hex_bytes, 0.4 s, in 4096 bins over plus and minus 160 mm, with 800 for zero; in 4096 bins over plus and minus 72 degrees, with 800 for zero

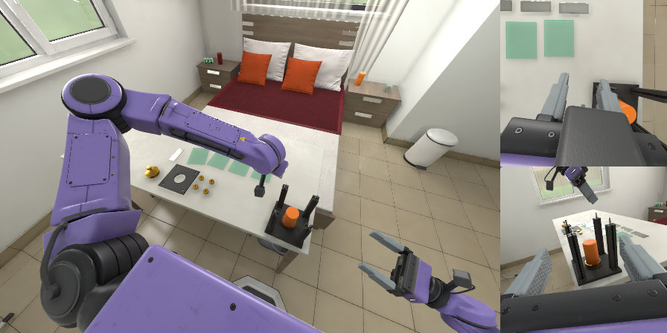R 330 504 115, -77 -4 63, 63 0 77, 94. L 80 464 368, 22 85 47, 86 6 -51, 41. Base. Camera 693, 0 77 63, 100 0 0

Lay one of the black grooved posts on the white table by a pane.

80080080080080080000066EA2F97380982377D8F8800800800
